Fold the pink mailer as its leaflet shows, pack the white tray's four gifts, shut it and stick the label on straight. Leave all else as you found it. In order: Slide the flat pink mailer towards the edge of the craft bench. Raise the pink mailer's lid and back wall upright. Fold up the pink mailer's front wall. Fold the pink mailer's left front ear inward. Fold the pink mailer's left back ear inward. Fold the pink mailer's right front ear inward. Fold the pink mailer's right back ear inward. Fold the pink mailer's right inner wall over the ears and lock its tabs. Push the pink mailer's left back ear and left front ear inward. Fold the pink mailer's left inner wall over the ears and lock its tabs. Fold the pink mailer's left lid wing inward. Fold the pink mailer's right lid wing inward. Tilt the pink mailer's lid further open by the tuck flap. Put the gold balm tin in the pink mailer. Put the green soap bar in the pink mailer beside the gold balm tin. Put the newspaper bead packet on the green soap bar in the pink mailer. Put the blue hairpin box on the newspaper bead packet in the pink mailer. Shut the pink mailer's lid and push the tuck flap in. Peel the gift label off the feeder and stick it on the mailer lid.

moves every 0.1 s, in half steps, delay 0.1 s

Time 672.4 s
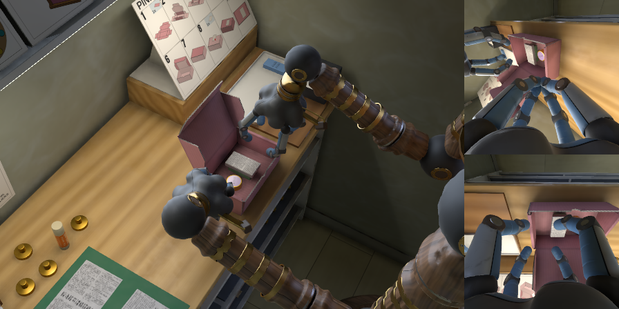C550 R532767493480597511405484473073t500454679i546500679m500547679r454500679e633747459 L497762442519567572532565431000t500507679i509498681m500489679r490498680e572748349

R540498570499500496500t500502499i496500499m500497499r504500499
R529498567499500496500t500505498i492500498m500493498r508500498e500494539
R509498563499502496500t500500501i499500500m500500501r501500500
R490500557499502496500t500502500i497500499m500497500r503500499
R472498555499500496500t500497502i506500502m500504502r495500502
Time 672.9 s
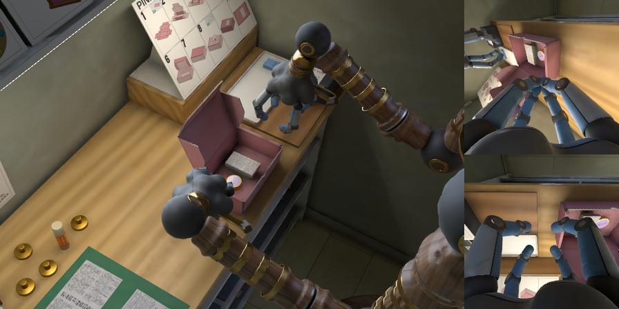C550 R540767513484598510404487474063t500458677i539500677m500541677r461500677e634746466 L497762442519567572532565431000t500507679i509498681m500489679r490498680e572748349

R460496561497500495500
R455494566497500495500
R457494567498500498500t500499500
R464496564498500498500r499500500
R473496562498500498500
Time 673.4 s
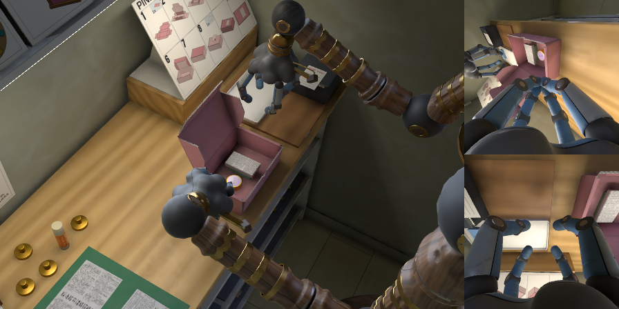C550 R530767530489599507404491474069t500455679i545500679m500544679r456500679e625738488 L497762442519567572532565431000t500507679i509498681m500489679r490498680e572748349

R484500566498500498500
R495506571497500497500
R507512573497500497500
R514512570499500496500
R509506543
